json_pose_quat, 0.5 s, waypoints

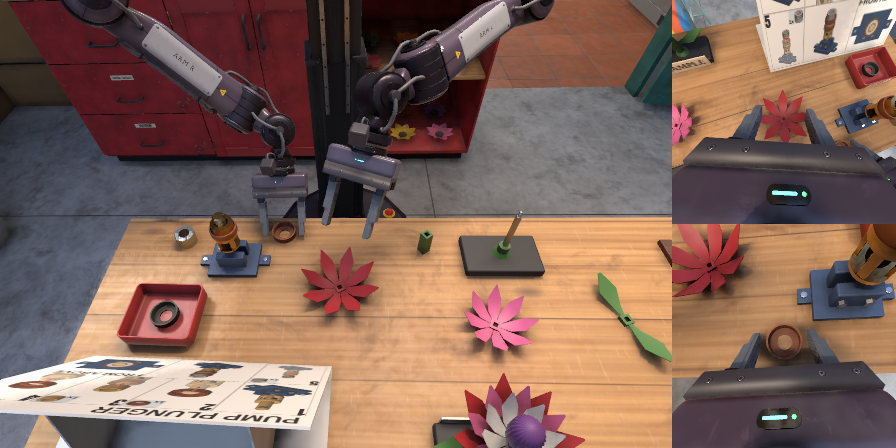R 389 -147 18, 59 -3 -80, -5 -100 0, 66. L 517 -18 177, 56 -31 -77, -47 -88 0, 61. Base. Camera 927 -45 678, -64 1 -77, 6 100 -4
{"right": {"position": [0.389, -0.147, 0.018], "rotation": [0.008, 0.950, -0.024, 0.313], "gripper": 0.066}, "left": {"position": [0.517, -0.018, 0.177], "rotation": [0.085, 0.912, -0.229, 0.330], "gripper": 0.061}, "base": [0.000, 0.000, 0.000]}

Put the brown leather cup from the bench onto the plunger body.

{"right": {"position": [0.389, -0.147, 0.019], "rotation": [0.008, 0.951, -0.025, 0.309], "gripper": 0.045}}
